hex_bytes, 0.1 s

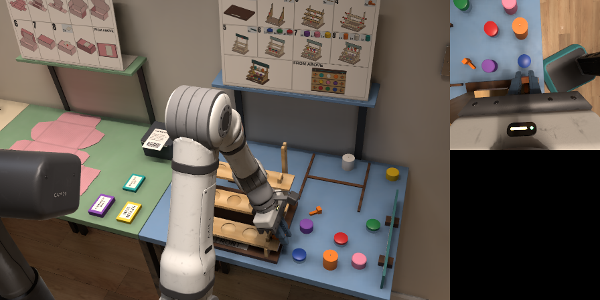R 52 1008 786, 35 93 -13, -36 0 -93, 15. Base. Camera 1090, -7 66 75, 99 11 0

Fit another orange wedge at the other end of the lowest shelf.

7D08097FE800800800FFF800800800
